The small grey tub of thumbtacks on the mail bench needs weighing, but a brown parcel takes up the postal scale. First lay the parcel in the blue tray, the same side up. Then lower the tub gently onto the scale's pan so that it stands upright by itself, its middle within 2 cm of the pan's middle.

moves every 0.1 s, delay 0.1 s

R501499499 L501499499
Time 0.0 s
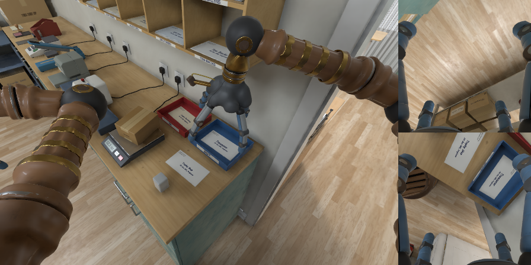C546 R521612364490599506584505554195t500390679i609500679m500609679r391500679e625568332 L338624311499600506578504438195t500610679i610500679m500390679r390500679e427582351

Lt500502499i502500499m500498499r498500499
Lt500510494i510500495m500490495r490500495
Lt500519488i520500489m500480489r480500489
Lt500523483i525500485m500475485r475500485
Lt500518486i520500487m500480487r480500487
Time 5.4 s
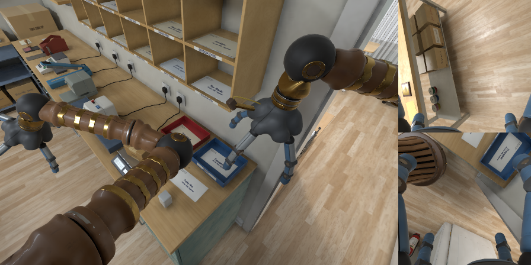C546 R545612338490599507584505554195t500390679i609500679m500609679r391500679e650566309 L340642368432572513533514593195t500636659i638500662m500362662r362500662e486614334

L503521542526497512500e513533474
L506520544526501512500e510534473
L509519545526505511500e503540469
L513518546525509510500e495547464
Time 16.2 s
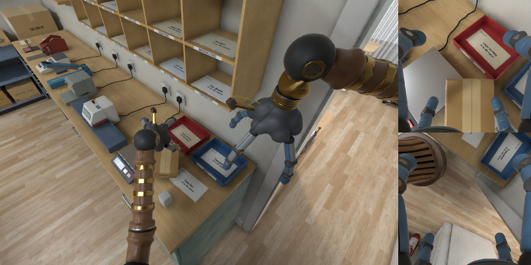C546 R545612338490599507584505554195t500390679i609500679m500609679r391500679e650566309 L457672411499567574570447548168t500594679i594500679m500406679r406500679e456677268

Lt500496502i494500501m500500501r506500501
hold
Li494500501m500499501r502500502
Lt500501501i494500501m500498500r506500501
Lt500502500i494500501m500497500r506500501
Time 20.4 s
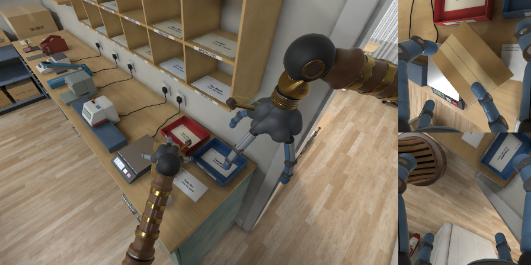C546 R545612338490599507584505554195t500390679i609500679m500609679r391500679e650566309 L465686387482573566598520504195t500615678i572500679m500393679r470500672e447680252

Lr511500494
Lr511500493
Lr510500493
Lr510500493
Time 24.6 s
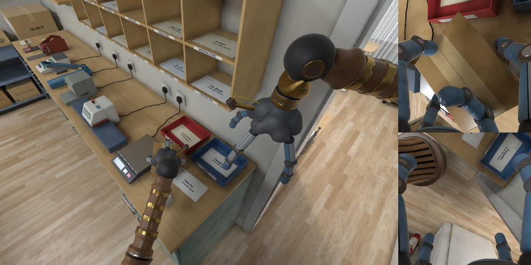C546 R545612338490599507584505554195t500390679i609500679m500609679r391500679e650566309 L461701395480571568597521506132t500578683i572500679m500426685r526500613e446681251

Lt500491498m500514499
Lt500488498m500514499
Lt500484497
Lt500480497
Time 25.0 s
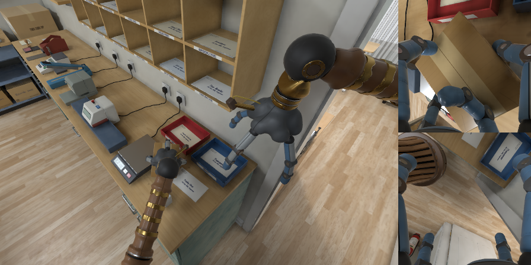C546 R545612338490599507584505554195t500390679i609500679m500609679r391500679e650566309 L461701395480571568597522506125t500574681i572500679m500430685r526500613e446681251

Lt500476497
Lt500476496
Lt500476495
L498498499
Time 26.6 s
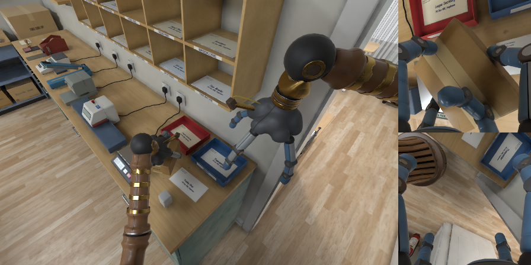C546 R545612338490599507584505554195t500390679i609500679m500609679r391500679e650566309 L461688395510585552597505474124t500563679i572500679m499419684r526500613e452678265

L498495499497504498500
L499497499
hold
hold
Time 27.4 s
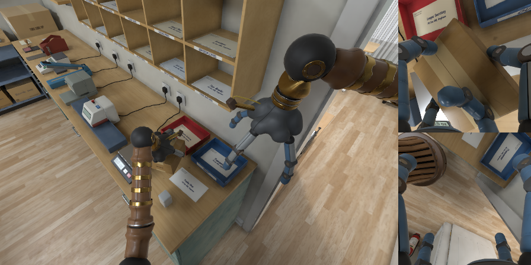C546 R545611338490599507584505554195t500390679i609500679m500609679r391500679e650566309 L468686396516587547594502465124t500562679i572500679m499419684r526500613e455676271

L547498505500509500500e518494511
L551499506501510500500
L554501507501511500500
L553502507500511500500
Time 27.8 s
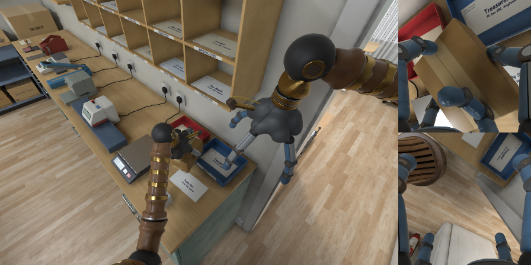C546 R545612338490599507584505554195t500390679i609500679m500609679r391500679e650566309 L490687399522587545588503452124t500562679i572500679m499419684r526500613e461674275

L552503507500511500500
L549503507501510500500
L544504505501509500500
L540504504501509500500
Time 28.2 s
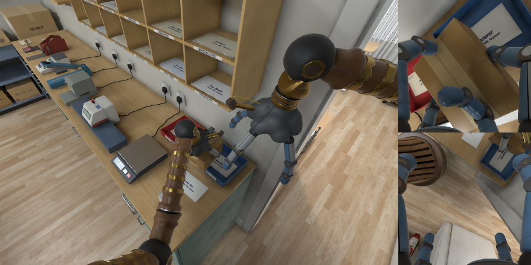C546 R545612338490599507584505554195t500390679i609500679m500609679r391500679e650566309 L513689402528587540579503439124t500562679i572500679m499419684r526500613e469671280

L534504504501508500500
L529503503500506500500
L524502503500505499500
L519502502501504499500
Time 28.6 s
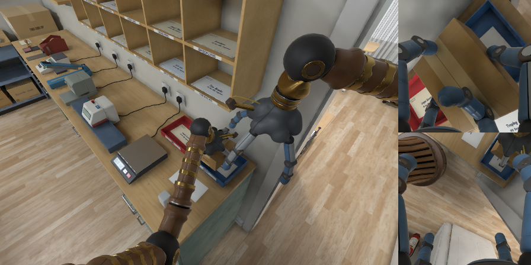C546 R545612338490599507584505554195t500390679i609500679m500609679r391500679e650566309 L528692404532587537572503430124t500562679i572500679m499419684r526500613e474667285

L510501500501503500500
hold
hold
hold
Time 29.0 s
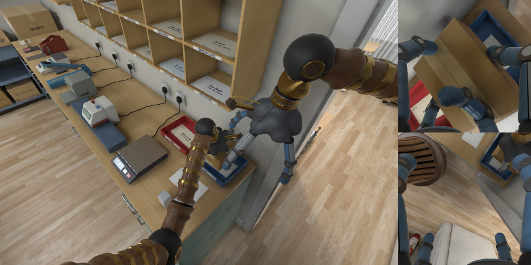C546 R545612338490599507584505554195t500390679i609500679m500609679r391500679e649566309 L533693405533587536569504428124t500562679i572500679m499419684r526500613e476666286

L499498499
L499503499
L499512499500500499500
L498519499
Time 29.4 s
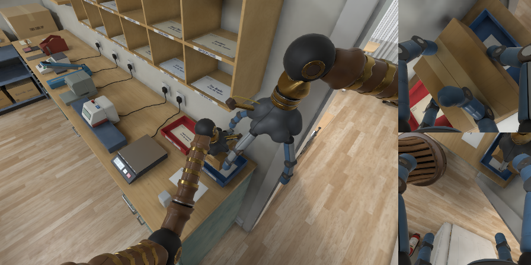C546 R545612338490599507584505554195t500390679i609500679m500609679r391500679e650566309 L533694405533587536569504428124t500562679i572500679m499419684r526500613e476666286

L498519499501500499500
L498516499
L499515498
L499511498
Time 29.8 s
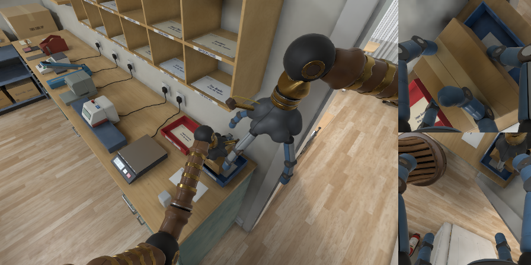C546 R545612338490599507584505554195t500390679i609500679m500609679r391500679e650566309 L532703405534587536569503428124t500562679i572500679m499419684r526500613e474668284

L499508498
L499505499
hold
hold
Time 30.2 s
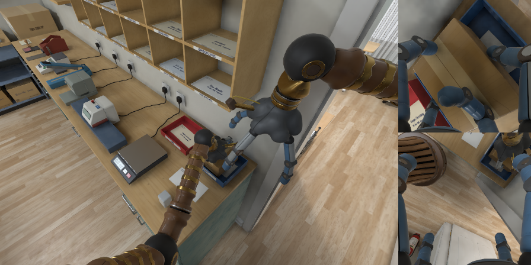C546 R545612338490599507584505554195t500390679i609500679m500609679r391500679e650566309 L533707405534587537569503428124t500562679i572500679m499419684r526500613e473668283

hold
hold
Lt500517500m500493500
Lt500515501
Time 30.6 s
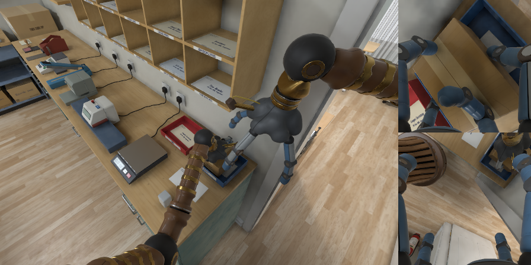C546 R545612338490599507584505554195t500390679i609500679m500609679r391500679e650566309 L533707405534587537569503428124t500563679i572500679m499419684r526500613e473668283

Lt500520499m500491499
L499500498t500517499m500488498
Lt500510500m501486497
Lt500504501m501486496
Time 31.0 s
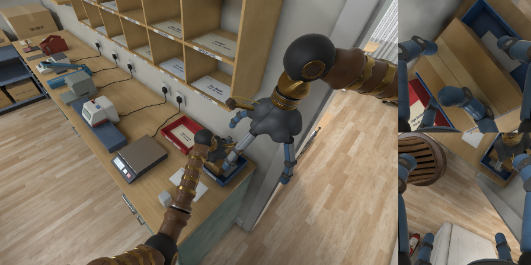C546 R545612338490599507584505554195t500390679i609500679m500609679r391500679e650566309 L533707405534587537569503428158t500585678i572500679m499408683r526500613e473668283

Lt500501502m501486496
Lt500502501m500489496
Lt500504501m500492498
Lt500505500m500494498
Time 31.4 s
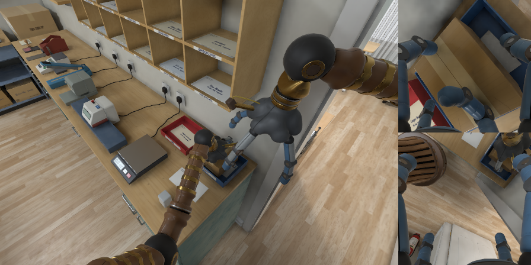C546 R545612338490599507584505554195t500390679i609500679m500609679r391500679e650566309 L533707405534587537569503428176t500589680i572500679m500393679r526500613e473668283

Lt500505500m500495499
Lt500505500
L499497499t500505500
L499490499t500505500
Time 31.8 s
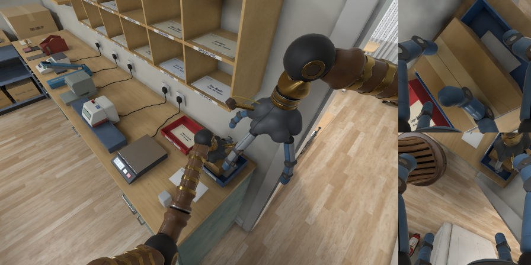C546 R545612338490599507584505554195t500390679i609500679m500609679r391500679e650566309 L533707405534587537569503428189t500595680i572500679m500387677r526500613e473668283

L499481499t500505500
L497474498t500505500
L493471494t500505500
L487474488t500506499
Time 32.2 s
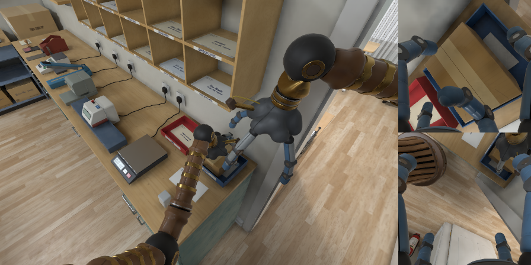C546 R545612338490599507584505554195t500390679i609500679m500609679r391500679e650566309 L532698404534586537569503428195t500602680i572500679m500387677r526500613e473668284

L482479483t500506499
L481483483t500507498
L483487485499499500500t500506499
L490492491t500506498
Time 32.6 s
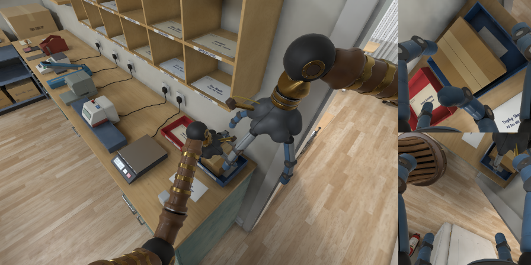C546 R545611338490599507584505554195t500390679i609500679m500609679r391500679e650566309 L525689398534586537569503428195t500609679i572500679m500387677r526500613e471670281

Lt500506498
L499500499t500506498
hold
Lt500491502i515500500m500522502r487500525
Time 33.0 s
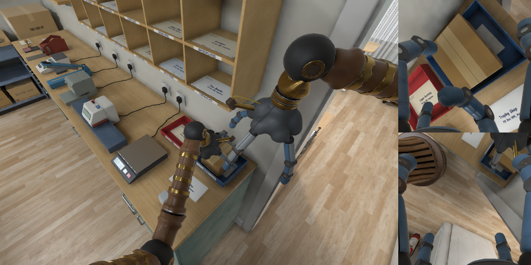C546 R545612338490599507584505554195t500390679i609500679m500609679r391500679e650566309 L524688397534587537570503428195t500617676i572500679m500387677r526500613e470670280

Lt500481502i521500500m500517501r439500561
Lt500486502i521500500m500511501r381500563
Lt500497500i516500500m500494499r385500542
Lt500508500i518500500m500487500r412500510
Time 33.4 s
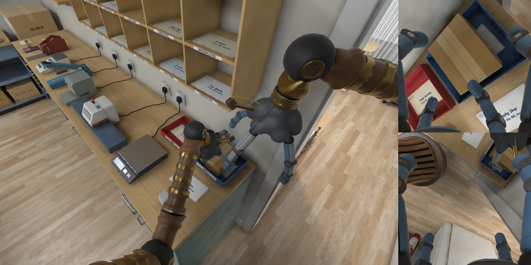C546 R545611338490599507584505554195t500390679i609500679m500609679r391500679e650566309 L524688397534587537570503428179t500601679i592500679m500403679r454500680e470670280

Lt500513498i521500497m500483497r454500494
Lt500515494i521500493m500482493r471500490
Lt500516490i520500489m500482489r479500488
Lt500518487i520500488m500481488r480500488
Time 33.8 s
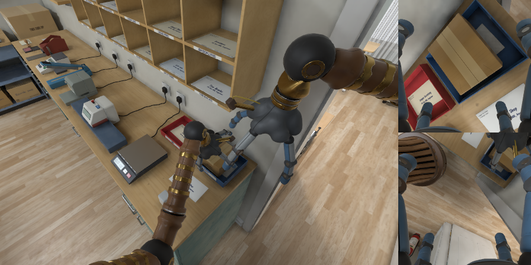C546 R545612338490599507584505554195t500390679i609500679m500609679r391500679e650566309 L524688397534587537570503428195t500617675i616500675m500384675r385500676e470670280

Lt500517487i520500488m500481488r480500488
hold
L497499497t500489507i491500505m500509505r508500504
L487496490500497497500t500480514i489500506m500512507r511500506
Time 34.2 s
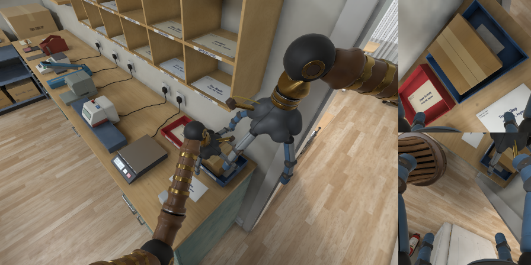C546 R545612338490599507584505554195t500390679i609500679m500609679r391500679e650566309 L523688396534587537570503428195t500635661i637500663m500364663r364500663e470670280

L475493480500493494500t500484512i489500506m500512507r511500506
L465491472500490491500t500490506i493500504m500508505r508500505
L459491468499488489500t500494504i489500507m500511507r511500507
L455493465498487488500t500494504i487500508m500512508r512500508
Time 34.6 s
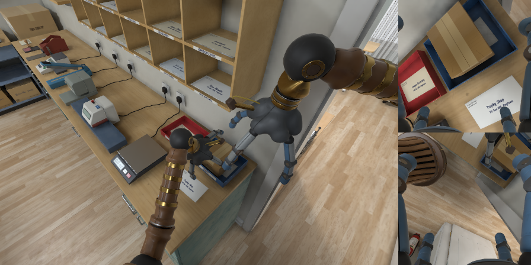C546 R545612338489599507584505554195t500390679i609500679m500609679r391500679e650566309 L512685387538583541578495437195t500615675i623500670m500378671r378500671e463675271

L452495462498487487500t500495503i488500507m500512506r511500506
L450498461498487486500t500494502i488500505m500512504r512500504
L450501461498487486500t500493500i489500502m500512501r512500502
L451505461497488486500i490500501m500511501r511500501
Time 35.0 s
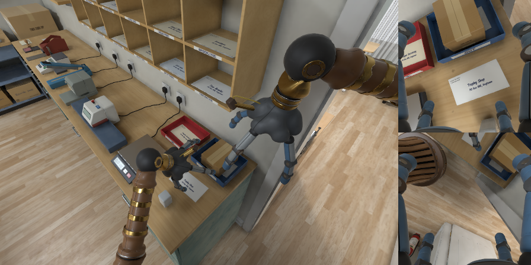C546 R545612338489599507584505554195t500390679i609500679m500609679r391500679e650566309 L491683372544576547586477455195t500608679i609500679m500393679r392500678e445681252

L453507462497488486500t500496500i488500500m500512500r512500500e456495443
L457508465497489487500t500496500i489500500m500512500r512500500
L461509469498491488500t500492500i489500500m500512500r511500500
L465510474498493489500t500491500i489500500m500512500r512500500
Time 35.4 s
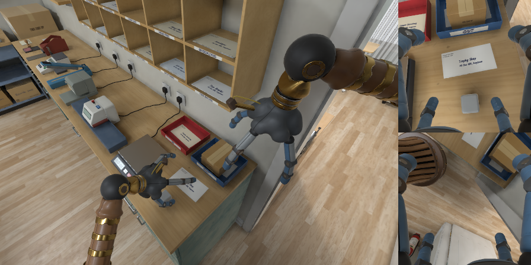C546 R545612338490599507584505554195t500390679i609500679m500609679r391500679e651567310 L473686356550569552587459472174t500601679i594500679m500408679r407500679e426679227

L471510477498494491500t500490500i489500500m500511500r511500500
L476510481498495493500t500491500i490500500m500505500r505500500
L481508484499496494500t500491500i496500500m500504500r504500500
L489504491t500491500i497500500
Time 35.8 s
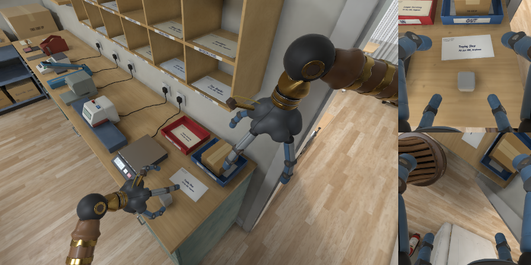C546 R545612339490599507584505554195t500390679i609500679m500609679r391500679e650567310 L460691347554563556582446482150t500588679i581500679m500418679r418500679e419673207

L497501497500499499500t500501500i497500500m500504500r504500500
Lt500494501i484500500m500515500r516500500
L500500499t500498500i499500500m501500500r501500500
Lt500493500i495500500m500504500r505500500
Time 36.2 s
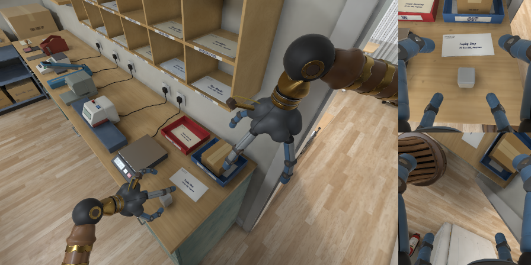C546 R545612339490599507584505554195t500390679i609500679m500609679r391500679e650567310 L459691346554563556582445482137t500583680i574500679m500426679r426500679e419672206

Lt500498499i508500500m500492500r492500500
L502504502t500496500i492500500m500508500r508500500
L509512507500501500500t500492500i488500500m500512500r512500500e499504510
L513518510t500488500i489500500m500512500r512500500e500504513
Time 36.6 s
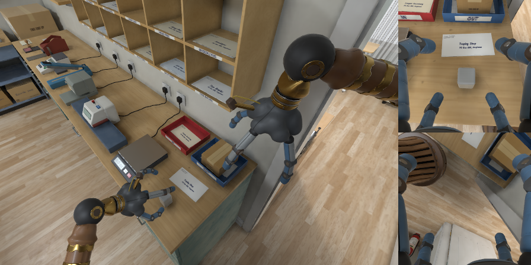C546 R545612339490599507584505554195t500390679i609500679m500609679r391500679e650567310 L460692347554563556582445482133t500578679i574500679m500426679r426500679e419673206

L513521511499501500500t500489500i489500500m500511500r511500500
L511521509500501500500t500489500i488500500m500512500r512500500
L508520505t500488500i488500500m500512500r512500500
L505517503t500488500i487500500m500512500r513500500
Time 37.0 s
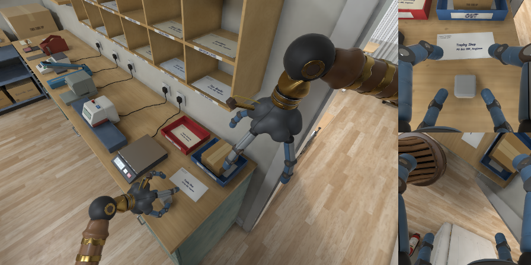C546 R545612339490599507584505554195t500390679i609500679m500609679r391500679e650566309 L466702352555563554581445481104t500564679i559500679m500441679r441500679e419674210

L502513501t500487500i487500500m500513500r513500500
L501509500t500487500i487500500m500513500r513500500
Lt500487500i494500500m500507500r506500500
Lt500494500i494500500m500506500r506500500
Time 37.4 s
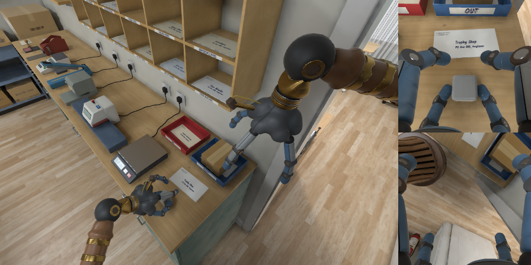C546 R545611339490599507584505554195t500390679i609500679m500609679r391500679e650566310 L467707353555563554581445481073t500548679i544500679m500455679r456500679e420674211

Lt500494499m500500499r501500499
Lt500498499i495500498m499505498r506500498
Lt500495498i492500497m499510497r510499497
Lt500496498i492500496m499511496r510499496
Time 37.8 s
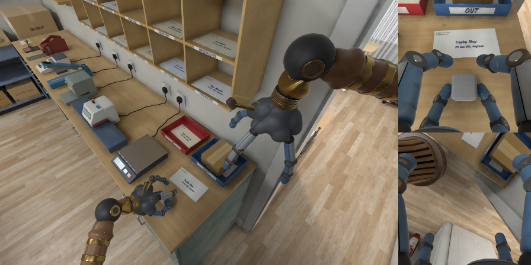C546 R545611339490599507584505554195t500390679i609500679m500609679r391500679e650567310 L467707353555563555582445481064t500541678i538500678m501458679r459501679e420674211

Li494500498m499510497r509499497
hold
Lr507497498
hold
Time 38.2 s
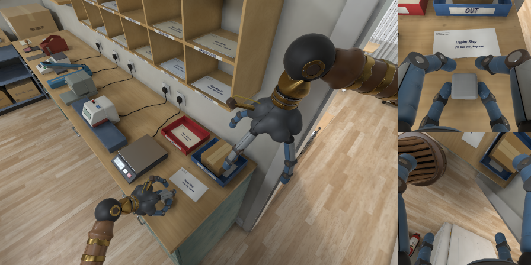C546 R545611339490599507584505554195t500390679i609500679m500609679r391500679e650567310 L467707353555563555582445481057t500538677i532500676m504461678r461504678e420674211

L499496499
L499490499
L500483499
L500478499
L500475500
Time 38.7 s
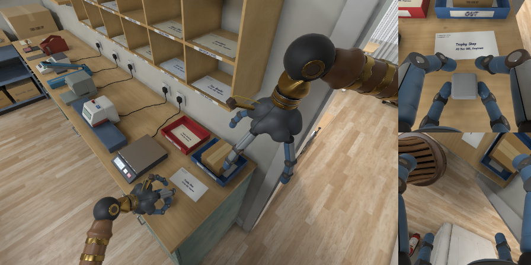C546 R545611339490599507584505554195t500390679i609500679m500609679r391500679e650567310 L467703353555563555582445481057t500538677i532500676m504461678r461504678e420675211

L500472499e501503510
L499472499e501503510
L499475499e503503510
L500483499500501499500
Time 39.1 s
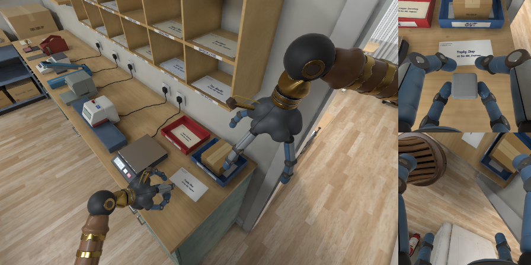C546 R545611339490599507584505554195t500390679i609500679m500609679r391500679e650566310 L467691353555563555582445481057t500538677i532500676m504461678r462504678e421676214

L500492499
hold
hold
hold
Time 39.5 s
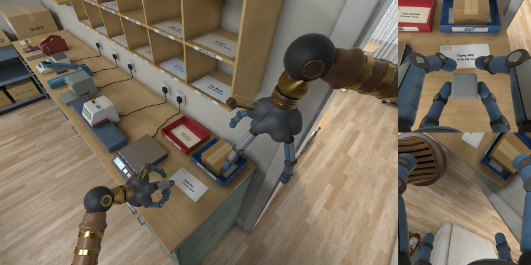C546 R545611339490599507584505554195t500390679i609500679m500609679r391500679e650566310 L467687353556563554581445481057t500538677i532500676m504461678r462504678e422676216

L492499510500497500500
L485499523500493500500
L480499532499491500500
L477498536499489501500
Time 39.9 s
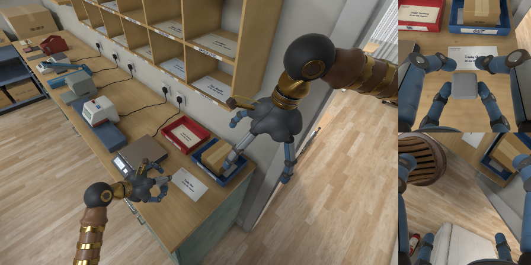C546 R545611339490599507584505554195t500390679i609500679m500609679r391500679e650566310 L463687360552563557582445486057t500538677i532500676m504461678r462504678e424677220

L473497542500487501500
L470497546500486501500
L469497548500486501500
L469497549500486501500
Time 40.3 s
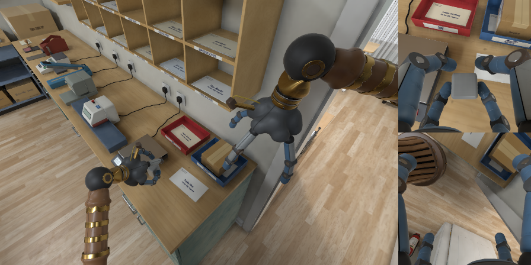C546 R545611338490599507584505554195t500390679i609500679m500609679r391500679e650566310 L450686380540564565583445502057t500538677i532500676m504461678r462504678e433680235

L470496548499486501500
L470496546499485502500
L472497542500486502500
L475497539500488501500
